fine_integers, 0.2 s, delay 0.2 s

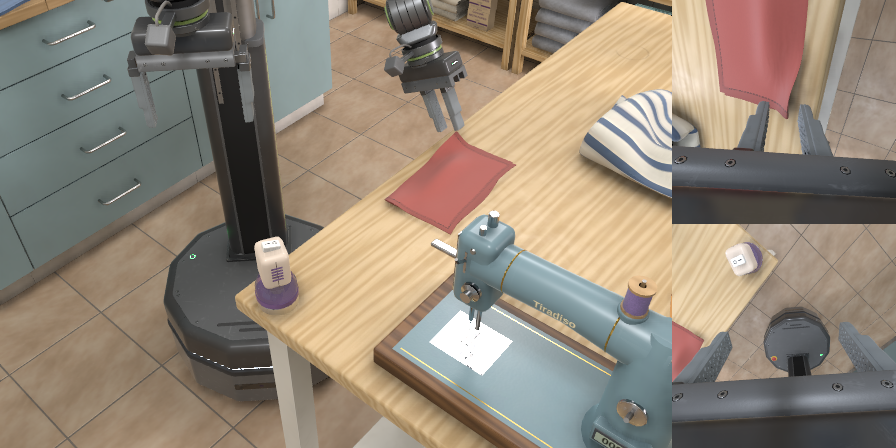R 597 50 278, 0 0 -100, 0 -100 0, 110. L 309 426 44, 32 33 -89, -62 -63 -46, 29. Camera 1345 202 752, -74 1 -67, 5 100 -4
59698,4987,27843,31402,-13,-37,11000,30900,42576,4413,-24896,10185,-2457,2924

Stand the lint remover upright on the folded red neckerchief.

59796,5120,27806,31387,-12,-37,11000,31689,42731,8573,-27456,6356,-3265,2924
